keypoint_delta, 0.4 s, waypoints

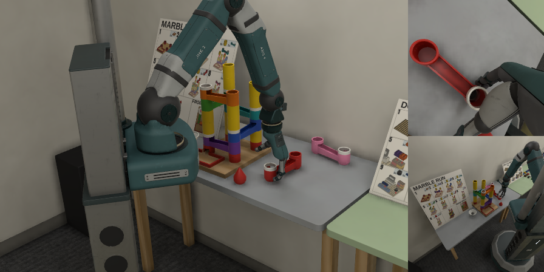R 163 799 1588, -38 80 47, 50 60 -62, 96, tips 15 -10 124, 21 103 125, 4 104 126. Base. Camera 855, -2 40 92, 100 6 0

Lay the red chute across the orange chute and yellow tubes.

R476501514542502523508496509t500500500i500501500m500500500 B500500500
